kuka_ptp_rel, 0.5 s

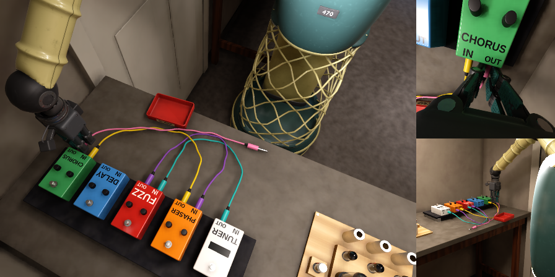R joints 131 23 -3 78 -17 -51 -6, 838 -505 926, -1 0 -100, -5 -100 0, 13. Torso joints 605. Camera 1003 -72 1575, -42 -17 -89, -39 92 1

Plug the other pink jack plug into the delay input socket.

PTP_REL {A1 0.47, A2 0.05, A3 -0.19, A4 0.77, A5 -0.03, A6 0.55, A7 0.21}
GRIP(28.5)
